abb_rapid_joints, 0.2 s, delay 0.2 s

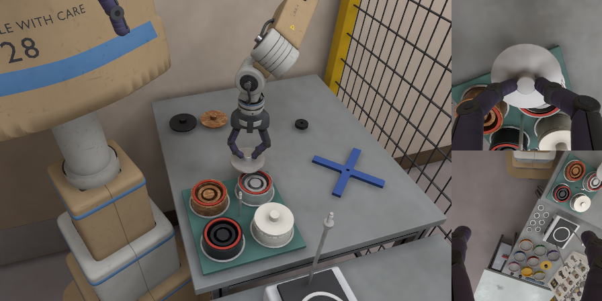R joints 150 -5 -100 83 -84 61 86, 282 -35 573, 0 0 -100, 0 100 0, 126, tips 0 -74 146, 0 74 147. L joints 53 63 -97 127 -65 -36 14, 185 342 107, -1 0 -100, 67 74 -1, 17, tips 0 16 146, 0 -18 147. Torso joints 669. Base. Camera 660 -111 740, -57 45 -69, 63 78 -1
T_ROB_R: MoveAbsJ [149.9,-5.0,-100.0,82.7,-84.0,60.9,85.5], vmax, fine, tool0;
T_ROB_R: g_MoveTo 126.1;
T_ROB_R: Set_thumb [0.0,-74.4,146.1];
T_ROB_R: Set_index [0.0,73.6,146.7];
T_ROB_L: MoveAbsJ [53.1,63.2,-97.2,126.9,-64.8,-36.4,14.1], vmax, fine, tool0;
T_ROB_L: g_MoveTo 17.3;
T_ROB_L: Set_thumb [0.0,16.4,146.1];
T_ROB_L: Set_index [0.0,-17.5,146.6];
Set_torso [668.9];
Set_base [0.0,0.0,0.0];

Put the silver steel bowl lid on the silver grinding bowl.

T_ROB_R: MoveAbsJ [149.8,-5.0,-99.9,82.8,-84.0,60.9,85.7], vmax, fine, tool0;
T_ROB_L: MoveAbsJ [56.4,57.5,-95.1,121.4,-69.0,-32.3,16.3], vmax, fine, tool0;
T_ROB_L: g_MoveTo 2.5;
T_ROB_L: Set_thumb [0.0,2.1,139.2];
T_ROB_L: Set_index [0.0,4.8,137.1];
